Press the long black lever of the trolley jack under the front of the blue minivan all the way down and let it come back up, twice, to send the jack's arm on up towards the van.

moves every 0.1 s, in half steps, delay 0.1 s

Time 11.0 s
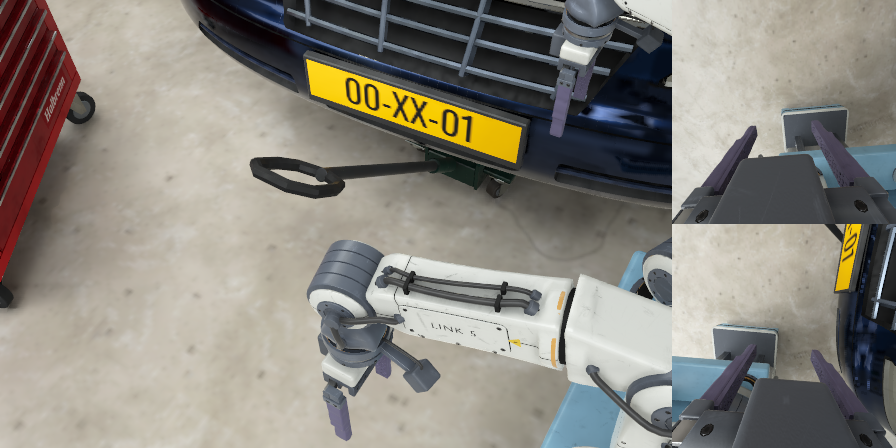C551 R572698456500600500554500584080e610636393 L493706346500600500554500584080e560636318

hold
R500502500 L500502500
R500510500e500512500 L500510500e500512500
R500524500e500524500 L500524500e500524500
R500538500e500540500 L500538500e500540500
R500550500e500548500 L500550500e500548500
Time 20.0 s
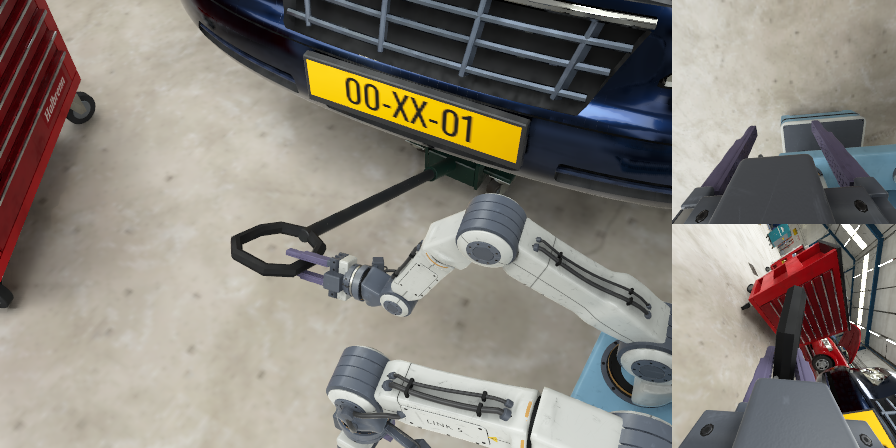C551 R451802466413517547511415552026e542726424 L493756346500600500554500584080e560686318

R466634443514500486500
R467636446514500486500
R470638448514498486500
R471640451514498486500
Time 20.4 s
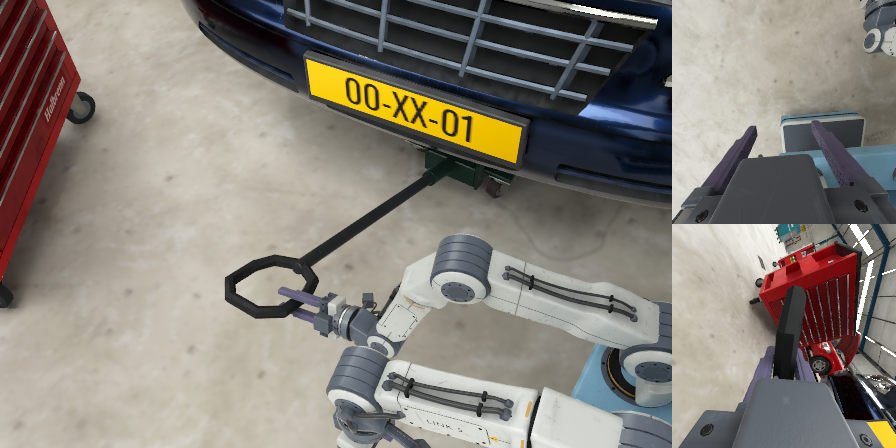C551 R445823457414518549506410544026e532743419 L493756346500600500554500584080e560686318

R472642453514498488500
R475642456514498488500
R477644460514498488500
R480644463514498488500
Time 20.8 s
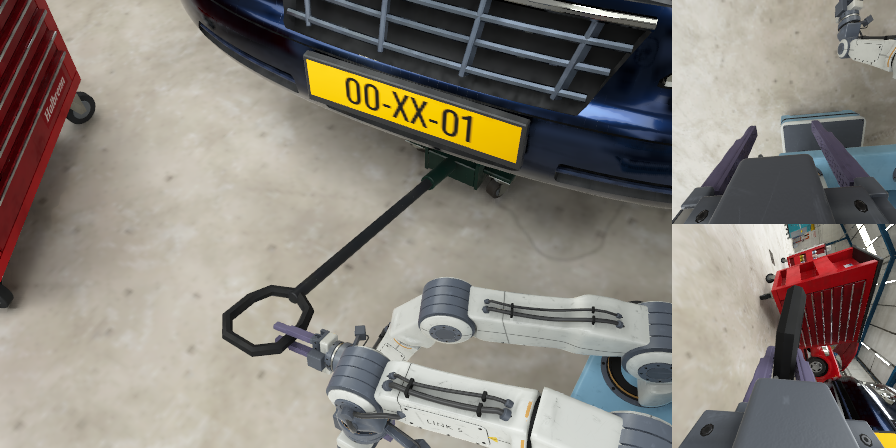C551 R441845450416519550501407536026e526765413 L493756346500600500554500584080e560686318

R484642466513498488500
R488622470511498489500
R493596477507498491500
R498562484
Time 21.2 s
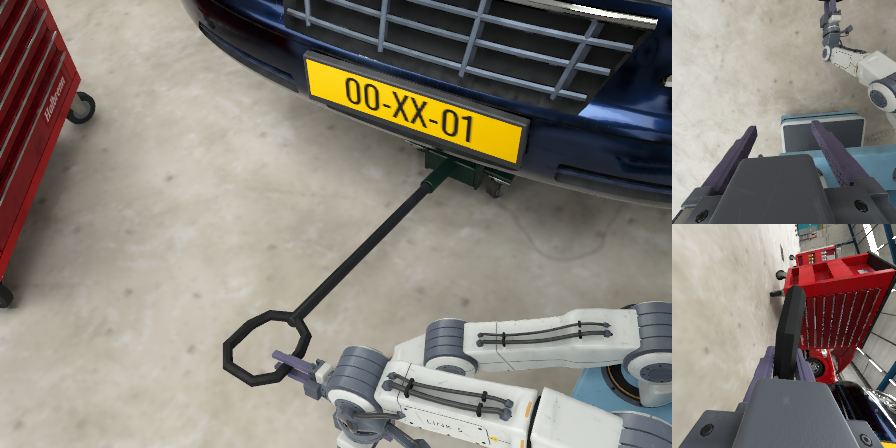C551 R438866446417519552496404528026e528789408 L493756346500600500554500584080e560686318

hold
R503524490500498496500
hold
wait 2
R504500494497498497500
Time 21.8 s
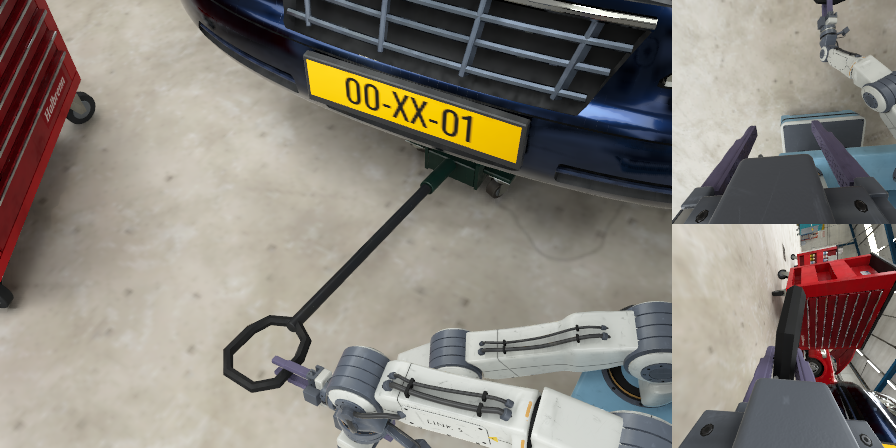C551 R437869445417519552495404527026e530796407 L493756346500600500554500584080e560686318

R508474499496498500500
R514432507490498502500
R519398514487498505500
R521382519485500506500
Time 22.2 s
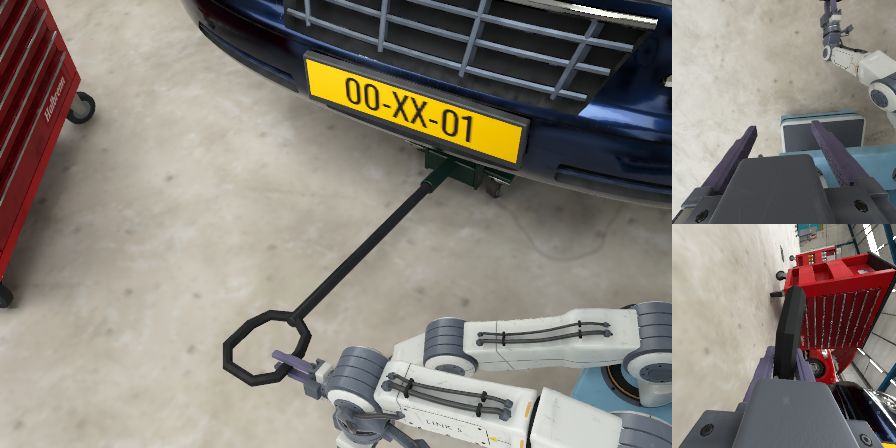C551 R438862447416519551497405530026e528789408 L493756346500600500554500584080e560686318

R523376525486500508500
R525376529486500508500
R528374532486500508500
R530376535486500508500
